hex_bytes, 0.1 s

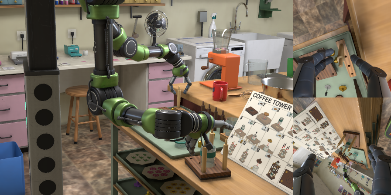R 213 499 1283, 39 62 68, -84 55 -3, 126, tips 0 -75 146, 12 74 147, -12 74 147. L 194 606 2265, 0 100 0, 100 0 3, 41, tips 0 29 146, 12 -29 147, -12 -29 146. Base. Camera 725, 1 27 96, 100 -2 0

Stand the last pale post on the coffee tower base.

800800800800800800000800800800800800800800800800800800800800800800B8B8007CA7FF80082F8018008377FF800800800
